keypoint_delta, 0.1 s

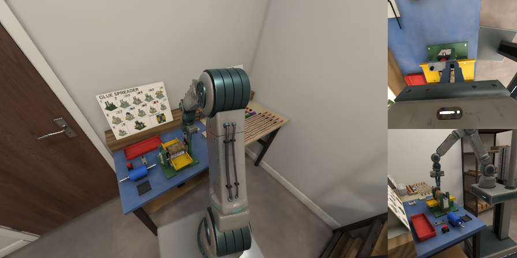R -28 552 544, 0 100 1, 51 1 -86, 9. Base. Camera 1543, 0 66 75, 100 0 0

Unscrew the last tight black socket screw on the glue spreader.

R501500499495501485501500514 B500500500
